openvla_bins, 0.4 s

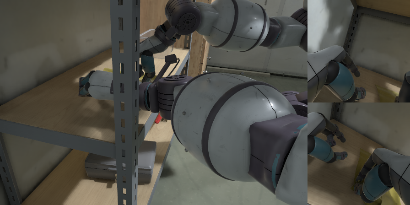R -53 -40 715, -6 92 38, -95 -17 27, 0, tips 23 48 149, 25 69 151, 9 56 79. L -159 -31 640, -51 11 85, 85 21 48, 18, tips 21 -31 153, 22 -85 155, 9 -54 93. Camera 757, 4 -89 -45

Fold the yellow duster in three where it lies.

125 128 130 128 128 128 0 127 132 127 129 124 127 128 128 127 128 128 128 128 128 128 40 128 128 128 128 128 128 128 128 128
